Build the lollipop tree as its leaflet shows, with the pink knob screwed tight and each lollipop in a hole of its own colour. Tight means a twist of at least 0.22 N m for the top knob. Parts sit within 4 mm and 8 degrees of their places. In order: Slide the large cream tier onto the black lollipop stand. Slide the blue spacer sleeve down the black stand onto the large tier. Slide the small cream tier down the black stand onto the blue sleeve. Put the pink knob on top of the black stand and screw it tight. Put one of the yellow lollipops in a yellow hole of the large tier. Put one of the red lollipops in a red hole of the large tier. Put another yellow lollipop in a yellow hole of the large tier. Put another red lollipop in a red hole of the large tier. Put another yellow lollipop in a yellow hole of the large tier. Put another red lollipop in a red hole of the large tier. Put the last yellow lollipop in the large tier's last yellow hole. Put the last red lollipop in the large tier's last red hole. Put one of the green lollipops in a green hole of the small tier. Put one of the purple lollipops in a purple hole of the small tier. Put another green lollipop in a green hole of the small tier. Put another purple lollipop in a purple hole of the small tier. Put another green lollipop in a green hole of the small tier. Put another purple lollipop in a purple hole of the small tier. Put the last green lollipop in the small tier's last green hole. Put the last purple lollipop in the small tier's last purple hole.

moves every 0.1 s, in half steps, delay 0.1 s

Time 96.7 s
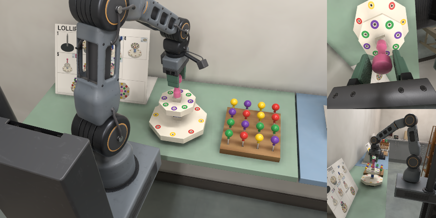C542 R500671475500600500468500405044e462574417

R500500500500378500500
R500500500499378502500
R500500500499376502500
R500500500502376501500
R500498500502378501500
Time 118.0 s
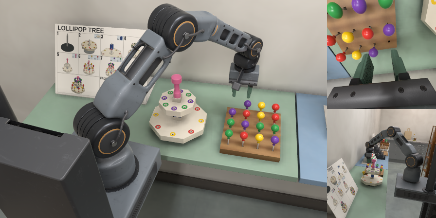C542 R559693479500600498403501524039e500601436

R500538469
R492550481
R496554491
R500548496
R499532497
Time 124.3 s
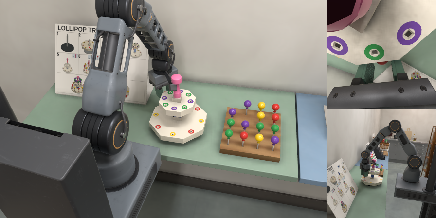C542 R487701496501600500414501448035e468587444

R503430502
R522428511500504500504
R550444525500510500500
R581462532500516500500
R605472528500520500500
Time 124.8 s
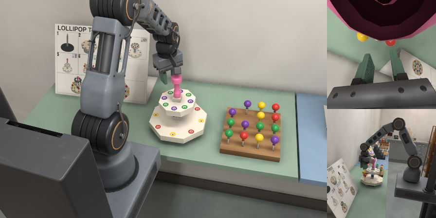C542 R495685499501600501412501453036e467583437

R617480511498524499500
R615490494498528499500
R614502477498532499500
R612512460498538499500
R612522448498540499500
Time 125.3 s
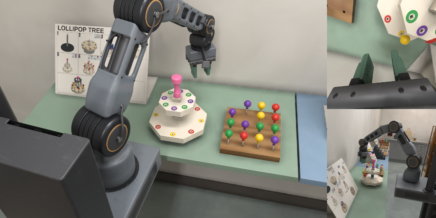C542 R525682498501600499403500476039e479589440

R608528441498538499500
R604532434498534499500
R603532433499530497500
R603532433499528497500
R603532433498526499500
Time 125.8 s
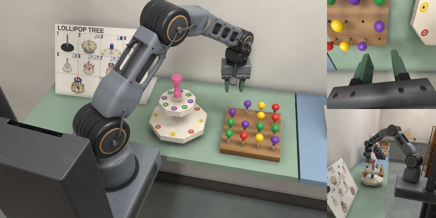C542 R553690482500600498400501508039e495597437

R591532440498522499500
R575534452501516498500
R550538467501510498500
R530548481
R514552492498502499500
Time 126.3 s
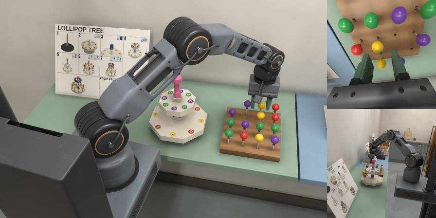C542 R573699469500600497403501524039e508608433

R505548496
R499532497
R498514499
hold
hold
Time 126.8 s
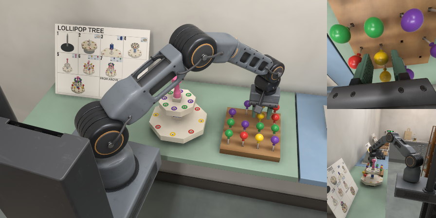C542 R574708468500600497403501524039e511613434

R500500500500500500482
hold
hold
hold
hold
hold
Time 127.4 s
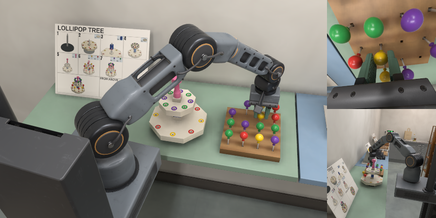C542 R574708468500600497403501524026e511613434

R500490500
R501474503500500500494
R500446507500498500500
R501418514500494500500
R498396527500488500500
R493390540502480501500
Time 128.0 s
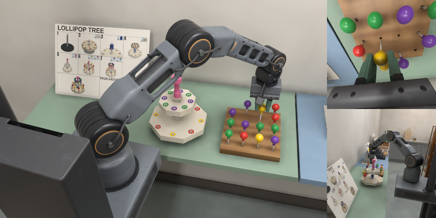C542 R574697470501600497403501522026e509609433

R476394548501472503500
R452404548501470503500
R434422544502466501500
R426446535502462501500
R415466529499456502500
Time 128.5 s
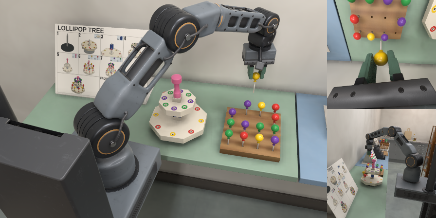C542 R565671481501600498400501498026e499598434

R399478526501450503500
R383486521501448503500
R378492518501452503500
R379498516501456503500
R379502516501458503500
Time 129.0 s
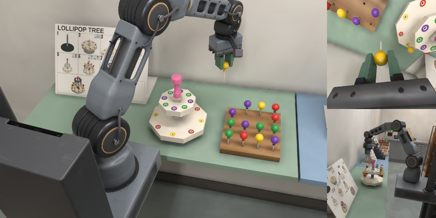C542 R537665488501600499410500455026e482585432

R377502515501460503500
R377500515502460501500
R377504515502456501500
R379510512501452503500
R388518508499454502500
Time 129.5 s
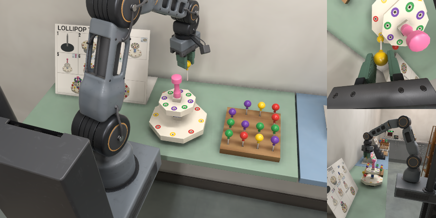C542 R505666492501600500434500425026e466578426

R402524500499462502500
R418540488502468501500
R436562474502472501500
R458580461502476501500
R479590453501476503500
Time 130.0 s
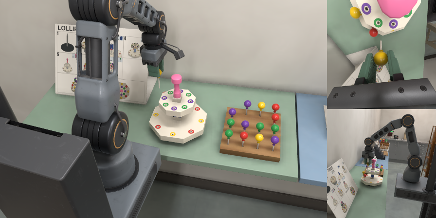C542 R480675490500600500464500407026e459576424

R492582458501482503500
R497562475500490500500
R499536490
R499514497
R500502500
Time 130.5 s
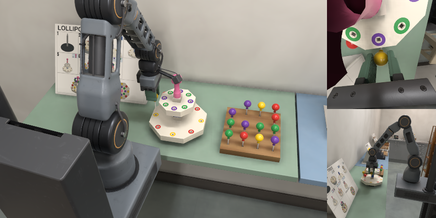C542 R477693481500600500477500403026e461578430

hold
hold
R500506500
R498512499502500501500
R497516498
R498518499502500501500
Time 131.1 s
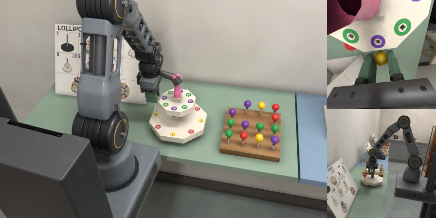C542 R477695481500600500477500403026e461578431

R498522499
R500526500
R500524500
R500522500
R500512500
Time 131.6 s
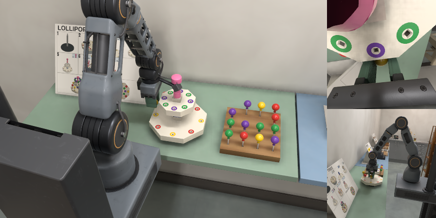C542 R477701481499600501477501403026e462581435

hold
R500500500
hold
R500500500500500500515
R500500500500500500509
hold
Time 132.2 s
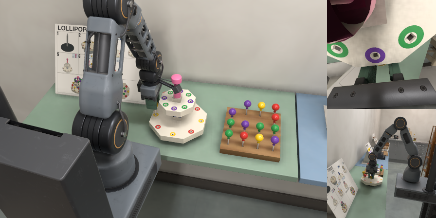C542 R477702481499600501477501403026e463581436

hold
R500498500
R500482500
R499462497500502500504
R496434488500506500500
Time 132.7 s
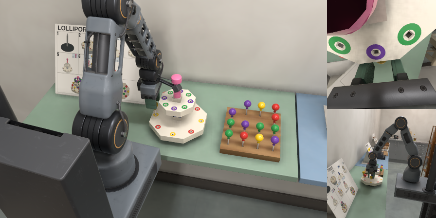C542 R477700481499600501477501403035e462581435

R494414475499510502500
R503404453499518502500
R517410433498528499500
R534430432498530499500
R550452439497532501500
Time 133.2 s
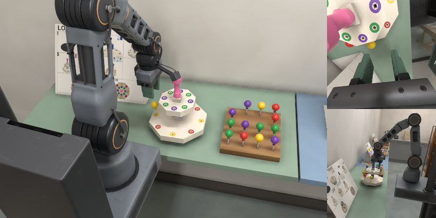C542 R478677470499600501461501408039e456572413

R571468444497544501500
R587478445496556500500
R601488444496558500500
R612494446497556498500
R616498446497554498500
